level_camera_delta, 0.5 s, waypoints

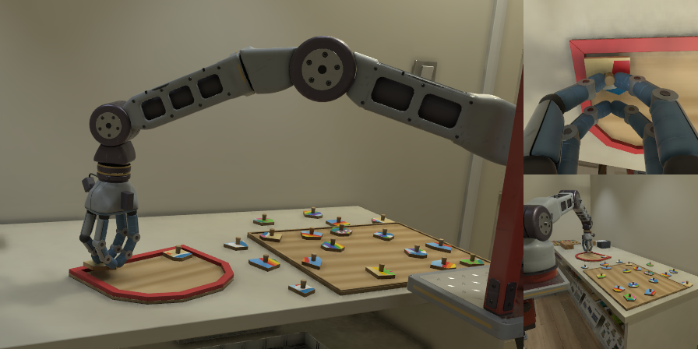R -242 434 1231, 0 100 0, 68 0 74, 6, tips 18 -11 146, 18 10 147, -18 6 145, -18 -6 145. Camera 478, 2 20 98, 100 -9 0

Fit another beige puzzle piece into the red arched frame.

R498514498500500500494t500510496i500485494m500489495r500511495
